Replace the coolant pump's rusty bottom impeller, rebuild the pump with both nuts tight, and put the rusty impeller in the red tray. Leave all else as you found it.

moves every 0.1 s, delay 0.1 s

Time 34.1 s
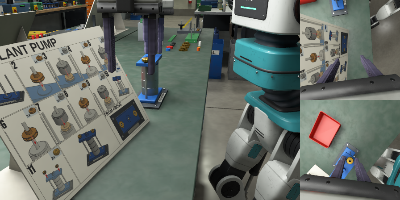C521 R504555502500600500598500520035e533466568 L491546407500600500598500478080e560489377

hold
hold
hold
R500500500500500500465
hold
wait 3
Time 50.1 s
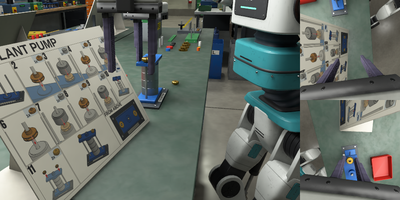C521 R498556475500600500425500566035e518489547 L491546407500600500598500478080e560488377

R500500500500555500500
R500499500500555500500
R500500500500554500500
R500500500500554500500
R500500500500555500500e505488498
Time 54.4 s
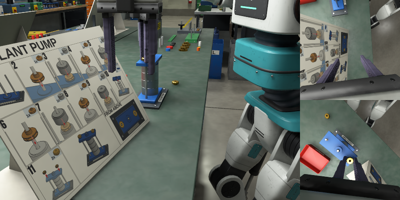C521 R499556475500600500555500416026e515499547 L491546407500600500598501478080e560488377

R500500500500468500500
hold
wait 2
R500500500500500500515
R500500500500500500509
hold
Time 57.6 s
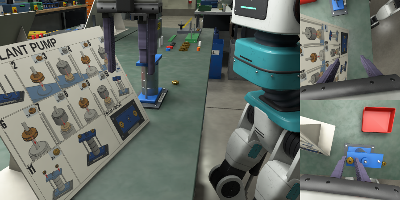C521 R498556475500600500548500587035e520483547 L491546407500600500598500478080e560488377

R500500500500542500500
R500500500500520500500
hold
R500500500
hold
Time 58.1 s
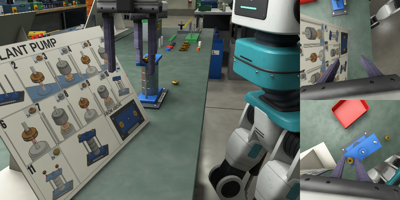C521 R498556475500600500584500554035e521481546 L491546407500600500598500478080e560488377

R500500500500500500465
hold
hold
hold
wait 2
R500500500500487500500
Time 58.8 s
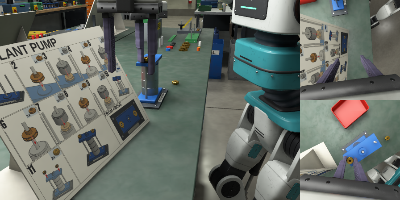C521 R498556475500600500584500554026e521481546 L491546407500600500598501478080e560488377

R500500500500465500500
R500500500500450500500
R500500500500446500500
R500500500500446500500
R500500500500446500500
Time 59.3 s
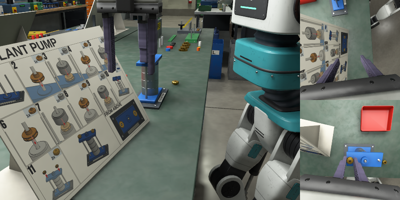C521 R498556475500600500513500599026e519486547 L491546407500600500598501478080e560488377

R500500500500445500500e498506500
R500500500500445500500
R500500500500445500500
R500500500500445500500
R500500500500446500500
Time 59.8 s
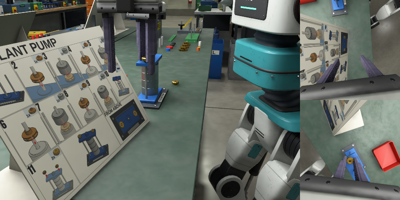C521 R498556475500600500421500561026e517490548 L491546407500600500598500478080e560489377

R500500500500446500500
R500500500500445500500
R500500500500445500500
R500500500500445500500e499504501
R500500500500446500500
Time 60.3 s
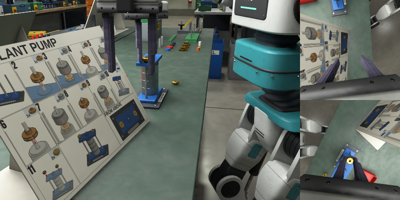C521 R499556475500600500407500463026e516494547 L491546407500600500598501478080e560488377

R500500500500446500500
R500500500500445500500
R500500500499445500500
R500500500499445500500
R499500500500445500500
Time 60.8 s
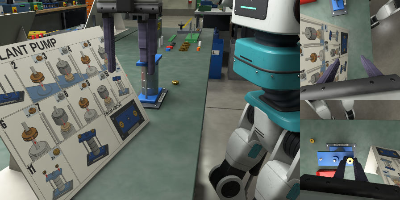C521 R499556475500600500485500401026e515497547 L491546407500600500598501478080e560488377

R499500500500445500500
R500500500499446500500
R500500500499446500500e500501502
R500500500500458500500
R500500500500480500500
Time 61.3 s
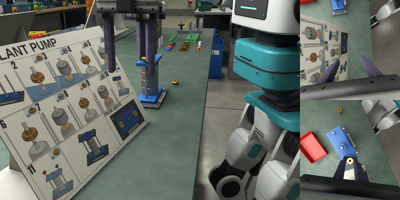C521 R499556475500600500573500431026e515499547 L491546407500600500598500478080e560489377

hold
R500500500500499500500
hold
hold
R500500500500500500514
R500500500500500500509
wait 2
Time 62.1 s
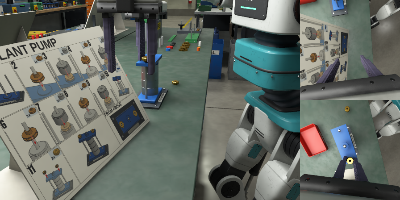C521 R499556475500600500576500435026e515499547 L491546407500600500598501478080e560489377

hold
hold
R500500500500513500500
R500500500500535500500
R500500500500549500500
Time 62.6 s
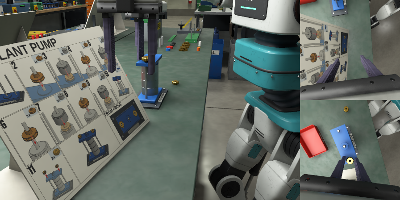C521 R499556475500600500565500424035e515498547 L491546407500600500598500478080e560489377

R500500500500554500500
R499500500500555500500
R500500500500555500500
R500500500499555500500
R500500500499554500500
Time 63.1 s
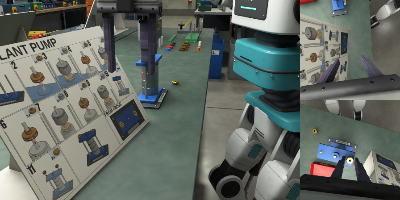C521 R498556475500600500469500405035e516496548 L491546407500600500598500478080e560489377

R500500500500554500500e502491500
R500500500500555500500
R500500500500555500500
R500500500500554499500
R500500500500554500500
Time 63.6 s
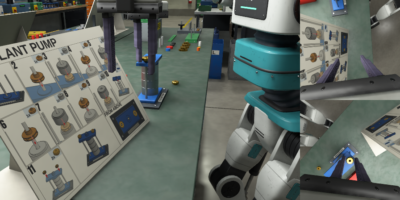C521 R498556475500600500402500479035e517493548 L491546407500600500598501478080e560489377

R500500500500555500500
R500500500500555500500
R500500500500555500500
R500500499500554500500e503490500
R500500500500554500500
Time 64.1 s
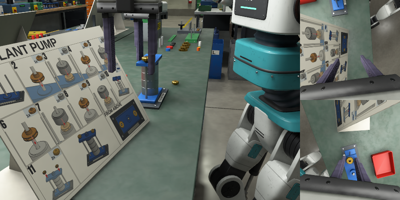C521 R498556475500600500433500574035e518489547 L491546407500600500598500478080e560488377

R500499500500555500500
R500500500500555500500
R500500500500554500500
R500500500500554500500
R500500500500555500500
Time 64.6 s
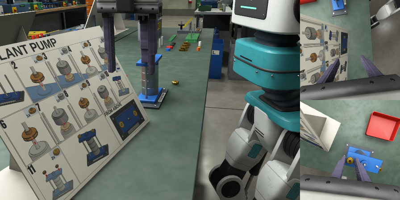C521 R498556475500600500529500596035e519485547 L491546407500600500598500478080e560488377

R500500500500555500500e506487498
R500499500500542500500
R500499500500520500500
hold
hold
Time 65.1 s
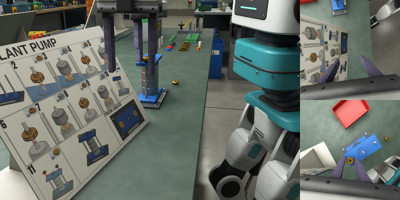C521 R498556475500600500584500554035e521481546 L491546407500600500598500478080e560489377

R501500500500499500465
hold
R500500500500500500500
hold
hold
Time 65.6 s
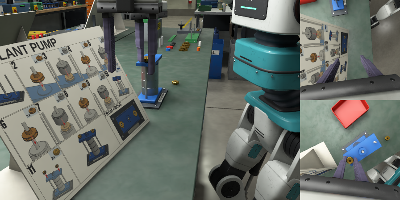C521 R499556475500600500584500554026e521481546 L491546407500600500598501478080e560489377

hold
R500500500500496500500
R500500500500477500500
R500500500500456500500
R499500500500447500500
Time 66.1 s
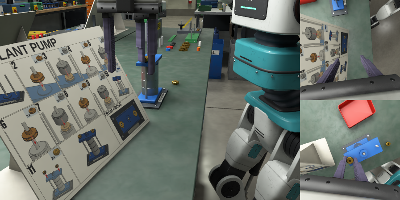C521 R499556475500600500560500580026e520483547 L491546407500600500598501478080e560489377

R499500500500446500500
R499500500500446500500
R499500500500445500500
R499500500500445500500
R499500500500446501500
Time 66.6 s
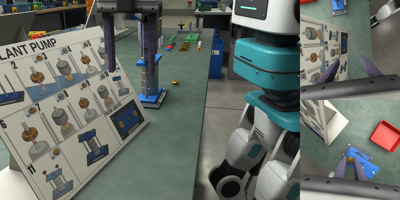C521 R499556475500600500462500592026e518488547 L491546407500600500598501478080e560489377

R499500500500446501500
R499500500500445500500
R499500500500445500500e499504500
R499500500500446500500
R500500499500446500500
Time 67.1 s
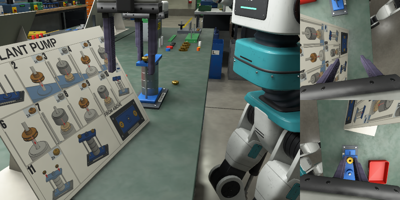C521 R499555475500600500401500514026e517492548 L491546407500600500598501478080e560489377

R500500499500445500500
R500500499500445500500
R500500500500445500500
R500500500499445500500
R500500500500445500500
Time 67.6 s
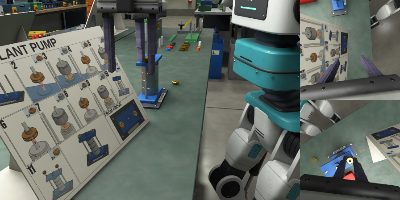C521 R498555475500600500438500422026e516496548 L491546407500600500598501478080e560489377

R500500500500445500500
R500500500500446500500e499503499
R500500500500446500500
R500500500499445500500
R500500500500445500500
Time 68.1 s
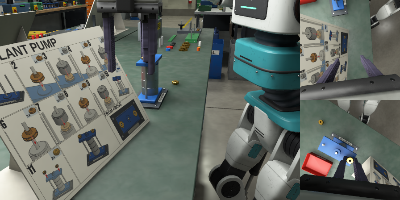C521 R498555475500600500536500407026e515498547 L491546407500600500598501478080e560488377

R500500500500449500500
R500500500499468500500
hold
hold
R500500500500500500500
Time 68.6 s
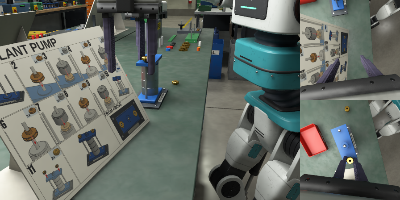C521 R498555475500600500576500435026e515500547 L491546407500600500598500478080e560488377

R500500500500500500514
R500500500500500500509
hold
hold
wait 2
R500500500500504500500
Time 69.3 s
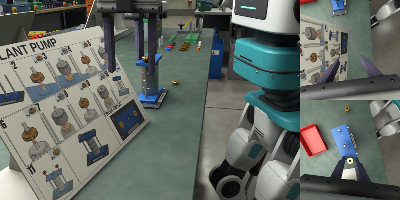C521 R498555475500600500576500435035e515500547 L491546407500600500598500478080e560488377

R500500500500523500500
R500500500500544500500
R500500500500553500500e501494500
R500500500500554500500
R500500500499554500500
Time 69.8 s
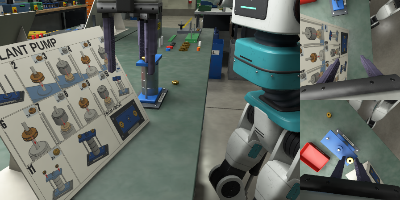C521 R498555475500600500520500402035e515498547 L491546407500600500598500478080e560488377

R500500500499555500500
R500500500500555500500e502492500
R500500500500555499500
R500500500500555500500
R500500500500554500500
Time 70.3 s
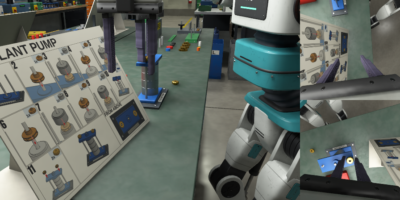C521 R498555475500600500426500433035e516494548 L491546407500600500598500478080e560489377

R500500500500554500500
R500500500500555500500
R500500500500555500500
R500500500499554500500
R500499499499554500500e503489501
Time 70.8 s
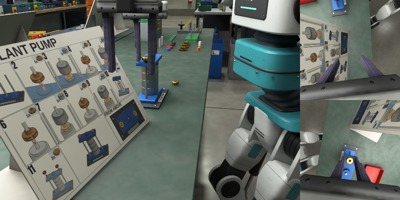C521 R498556475500600500405500530035e517492548 L491546407500600500598500478080e560489377

R500500500500555500500
R500500500500555500500
R500500500500554500500
R500500500500554500500
R500500500500555500500
